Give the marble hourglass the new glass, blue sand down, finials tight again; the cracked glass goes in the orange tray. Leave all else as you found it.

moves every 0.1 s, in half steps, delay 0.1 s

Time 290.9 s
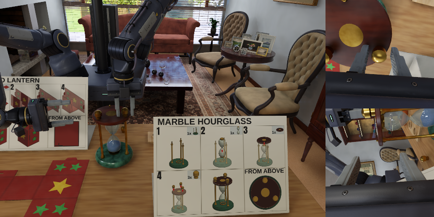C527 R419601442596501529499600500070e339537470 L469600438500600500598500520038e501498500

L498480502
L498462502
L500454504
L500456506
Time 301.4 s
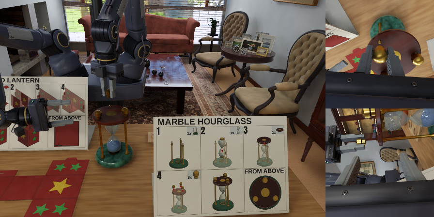C527 R419601442596501529499600500070e339537470 L452589454500600500591500458024e466481518

hold
hold
hold
L502510504500502500500
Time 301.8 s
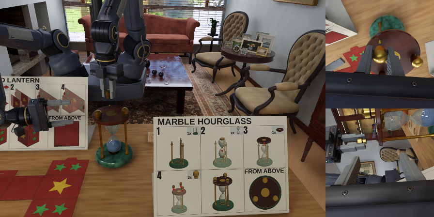C527 R419601442596501529499600500070e339537470 L451590454500600500593500464024e465482518

L502520506500504500500e473516459
L502524506500506498500
L500524504500506498500e467520459
L500518504500504500500
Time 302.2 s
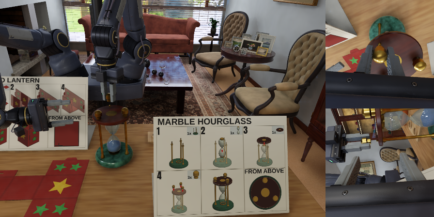C527 R419601442596501529499600500070e339537470 L452594454501600500592499461024e462482516

L500510504e473516467
L502508504
L502510504e473518467
hold
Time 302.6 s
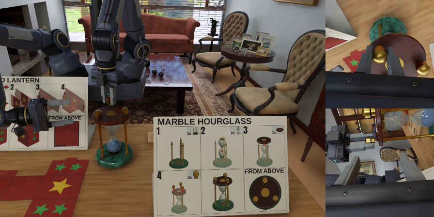C527 R419601442596501529499600500070e339537470 L452596454500600500592500460024e459483515

hold
hold
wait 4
L502500504
L502502504e479514473
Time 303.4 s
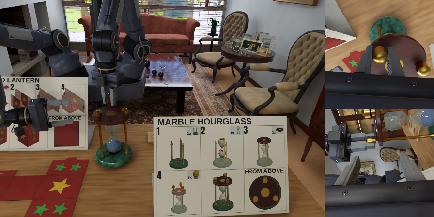C527 R419601442596501529499600500070e339537470 L452597454500600500592500460024e458484515

hold
L500504504e473516471
L502504504
L502504502
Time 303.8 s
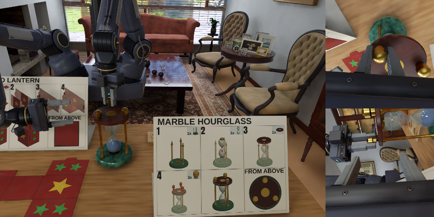C527 R419601442596501529499600500070e339537470 L452598454500600500592500460024e455484515

L502504504
L502506504
L502504504
L504504504
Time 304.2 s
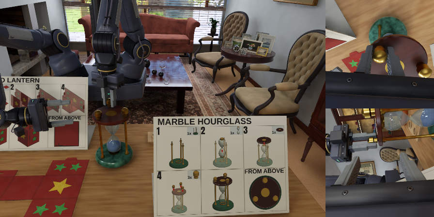C527 R419601442596501529499600500070e339537470 L452599454500600500592500460024e455484514

L504504504
hold
hold
L504504504500514500500
L504504504500532500500
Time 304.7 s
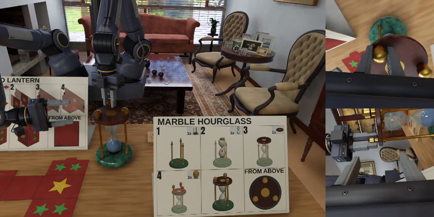C527 R419601442596500529499600500070e339537470 L452599454500600500591500459024e455484514

L502504504500550500500
L502504504500560500500
L502504504500568500500
L504504504500568500500
